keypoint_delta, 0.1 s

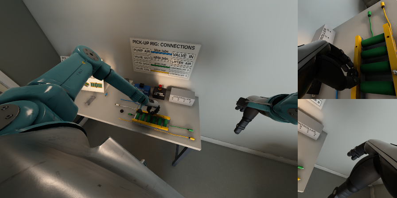R 336 320 199, 0 100 0, 57 0 82, 96, tips 15 -12 123, 21 106 124, 4 106 125. L 30 595 423, 0 100 0, -96 0 -28, 25, tips 18 -26 125, 23 -65 126, 6 -66 125. Base. Head 35 47. Camera 667, 0 73 68, 100 0 0

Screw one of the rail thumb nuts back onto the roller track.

R500500500 L499490500503501477496501524t499505499i500494500m500494500 B500500500
